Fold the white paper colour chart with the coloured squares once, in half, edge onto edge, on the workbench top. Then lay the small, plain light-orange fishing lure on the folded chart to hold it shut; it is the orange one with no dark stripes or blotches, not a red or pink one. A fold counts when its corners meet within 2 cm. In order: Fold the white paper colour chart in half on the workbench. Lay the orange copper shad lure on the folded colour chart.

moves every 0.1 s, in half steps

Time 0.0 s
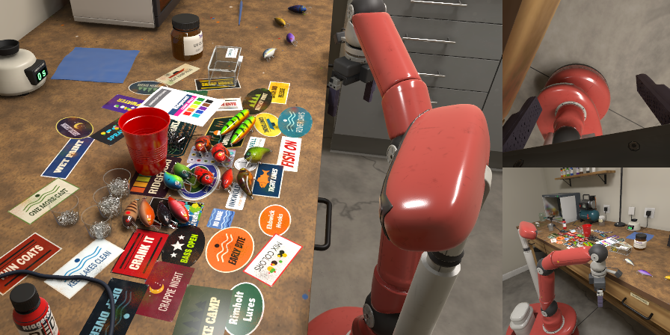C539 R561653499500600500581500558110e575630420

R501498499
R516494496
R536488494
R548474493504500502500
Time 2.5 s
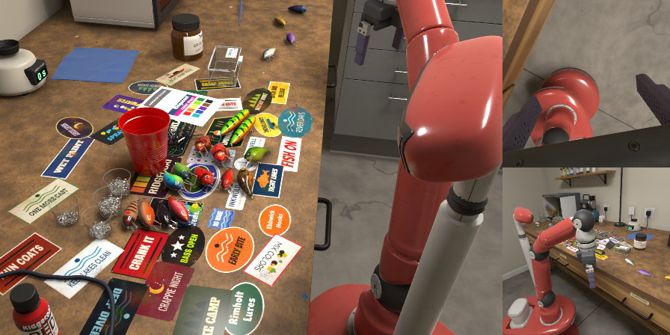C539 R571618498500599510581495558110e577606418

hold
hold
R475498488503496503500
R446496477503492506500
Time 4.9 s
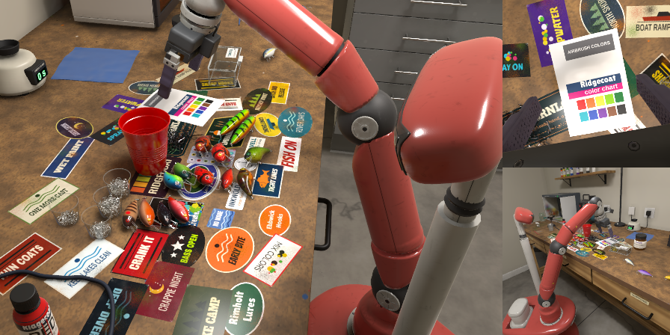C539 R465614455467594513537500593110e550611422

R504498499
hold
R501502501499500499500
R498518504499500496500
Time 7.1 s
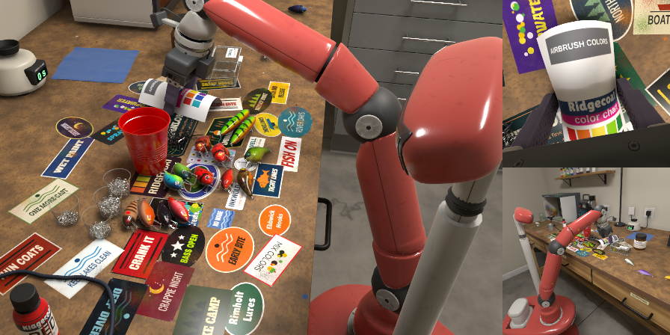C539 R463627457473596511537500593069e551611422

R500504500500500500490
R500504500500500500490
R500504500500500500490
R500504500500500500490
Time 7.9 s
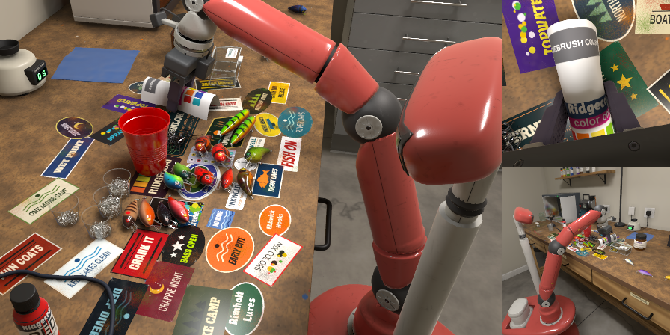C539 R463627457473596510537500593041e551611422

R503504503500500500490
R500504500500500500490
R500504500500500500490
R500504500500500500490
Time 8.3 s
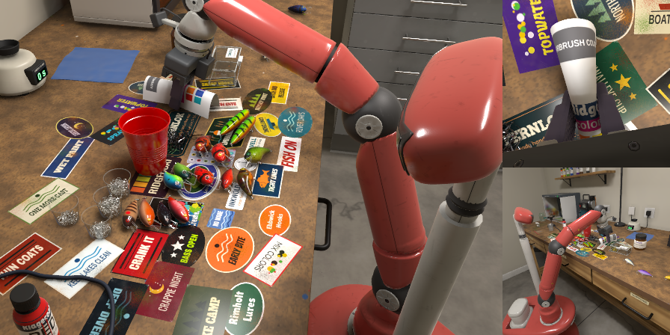C539 R463627457474596511537500593023e551611422

R501504501500500500490
R501504501500500500492
R501504501500500500493
hold
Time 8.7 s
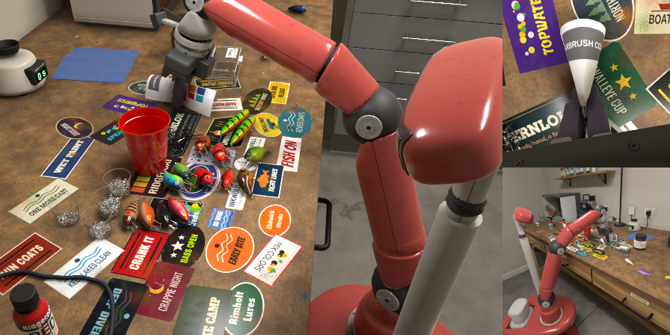C539 R463627457474596510537500593004e551611422

R501504501500500500495
hold
hold
hold
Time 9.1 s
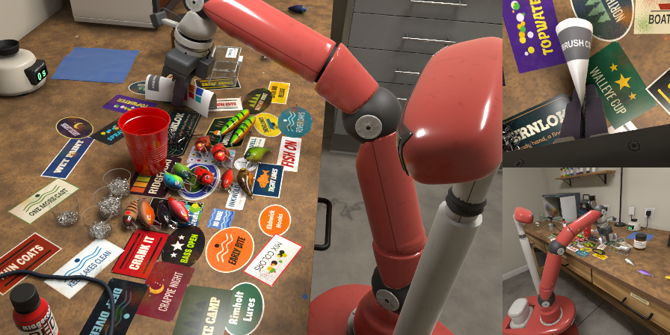C539 R463627457474596510537500593002e551611422

hold
hold
R503498500
hold
hold
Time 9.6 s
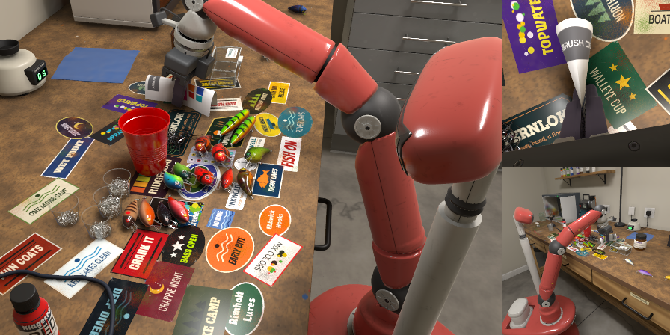C539 R463627457474596510537500593002e551611422

hold
R503498500500500500540
R503498500500500500540
R503498500500500500540
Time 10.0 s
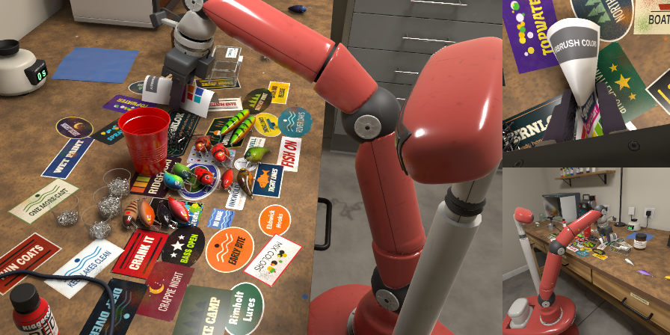C539 R463627457474596510537500593032e551611422

R503498500500500500540
R501498499501500501539
hold
hold
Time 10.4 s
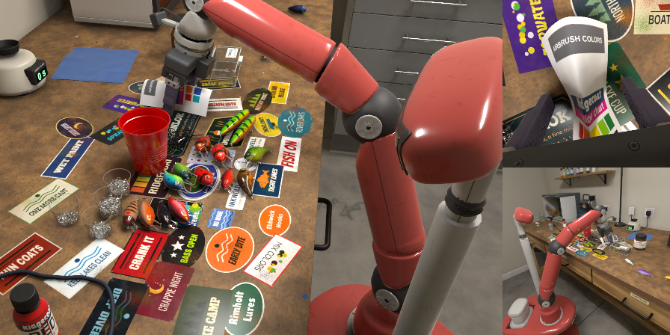C539 R463627457474596511537500593078e551611422

hold
hold
hold
R503498500500500503500
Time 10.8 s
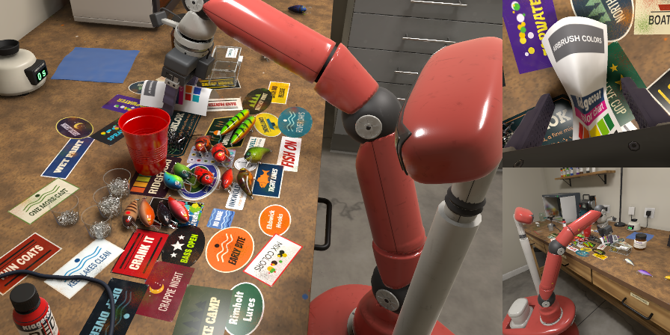C539 R463627457474596511537500593078e551611422

R499496501503500509500
R493492504507502516500
R484486509509502524500
R470486515510500529500
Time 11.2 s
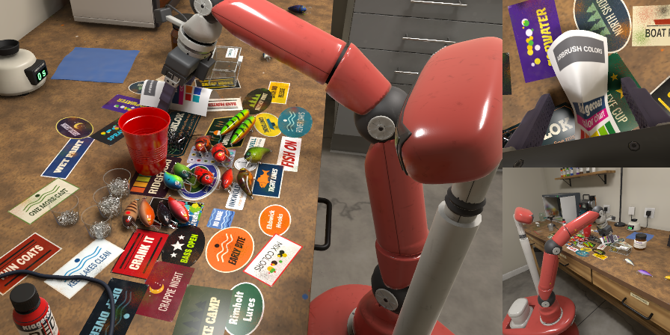C539 R460625458461591516538500593078e556609419

R447490522511500526500
R434494526508500520500
R440496524505500514500
R461496514504500510500
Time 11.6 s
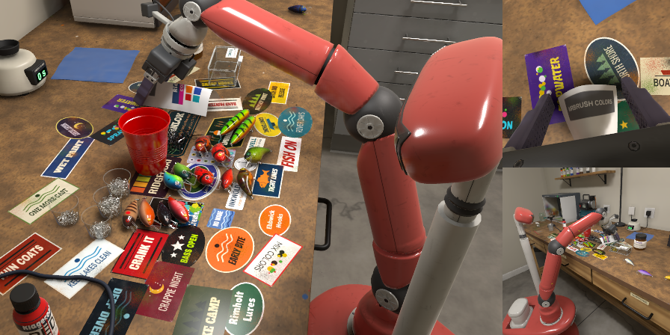C539 R447625464450584520538500593078e552610422

R486496505
R499496501
hold
hold
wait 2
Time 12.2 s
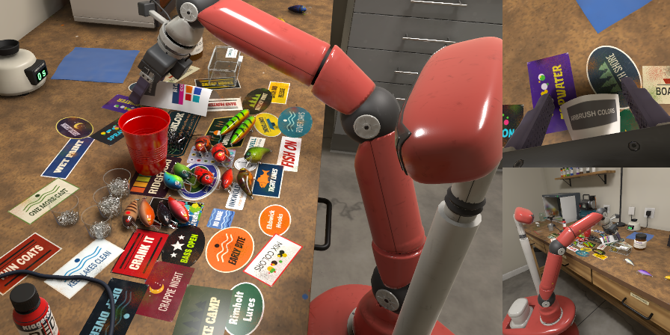C539 R446624464448583521538500593078e551611423

R506498500
hold
R504496499
hold
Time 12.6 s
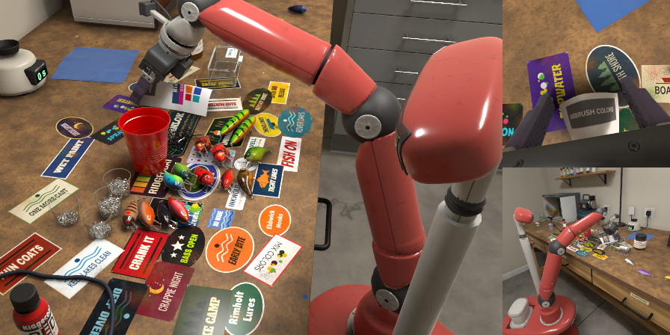C539 R447624464448583521538500593078e551611422

hold
R507492499500500500460
R513486496500500500460
R514482495501500501460
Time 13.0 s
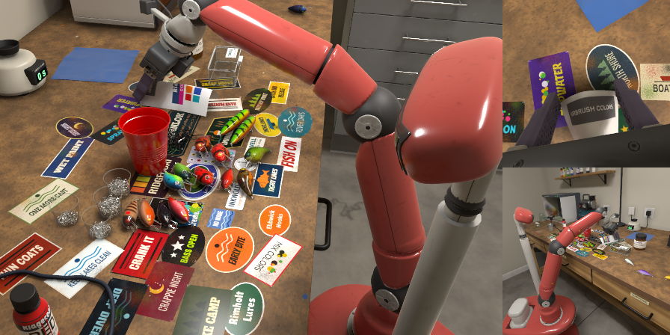C539 R448623464449583521538500593056e552610422

R513482496501500501460
R509488497500500500490
R504494499500500500490
R501498499500500500490
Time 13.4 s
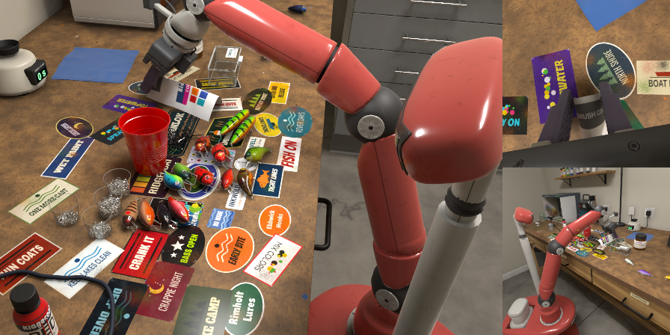C539 R449621463448583521538500593029e552610422

R503498500499500501490
R503498500499500501492
R503498500500500500491
R501498499500500500495
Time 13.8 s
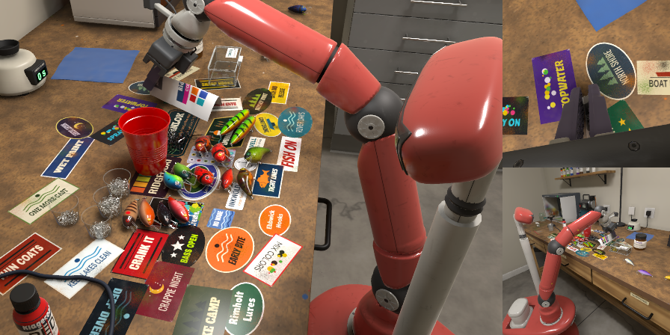C539 R449621463448583521538500593009e552610422

R503498500500500500495
hold
hold
hold
R503498500500500500540
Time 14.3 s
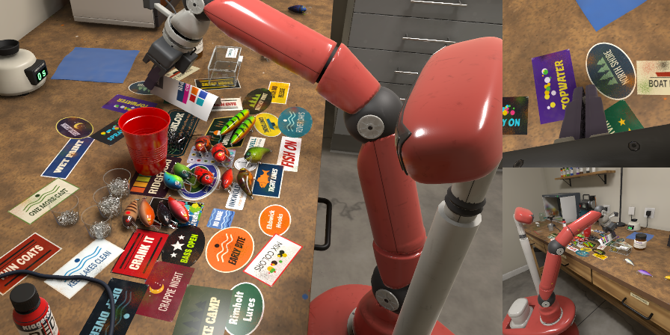C539 R449621463448583521538500593002e552610422

R503498500500500500540
R501498499500500500540
R501498499500500500540
R503498500501500501540
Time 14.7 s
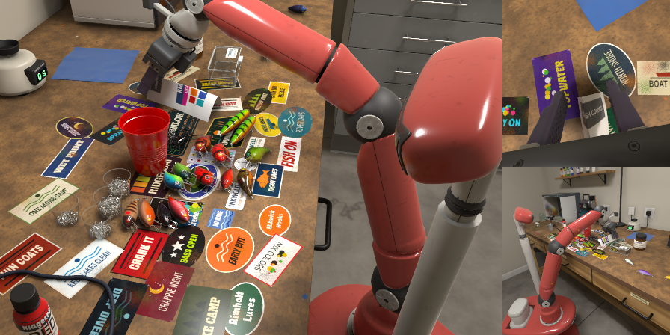C539 R449621463448583521538500593053e552610422

R503498500501500501530
R504498499
hold
hold
hold
